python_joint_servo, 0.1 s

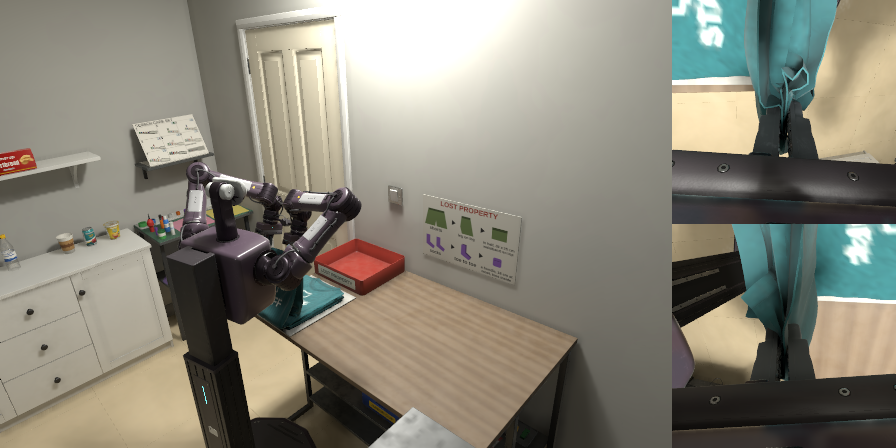R joints 134 26 -108 117 -68 54 105, 323 -46 285, -31 7 -95, 93 -19 -32, 6. L joints 146 25 -127 114 -72 58 -118, 360 137 285, -31 6 -95, -93 19 32, 6. Torso joints 707. Base. Camera -857 -1114 1100, 75 54 -39, 56 -83 -7
right.servo_j([2.336, 0.461, -1.884, 2.040, -1.191, 0.936, 1.836])
right.gripper.move(0.006)
left.servo_j([2.541, 0.435, -2.225, 1.985, -1.263, 1.012, -2.051])
left.gripper.move(0.006)
torso.move(0.707)
base.move(0.000, 0.000, 0.000)

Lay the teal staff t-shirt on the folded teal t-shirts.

right.servo_j([2.313, 0.438, -1.932, 1.988, -1.194, 0.919, 1.779])
left.servo_j([2.501, 0.385, -2.257, 1.922, -1.240, 0.997, -2.074])
left.gripper.move(0.005)
torso.move(0.708)
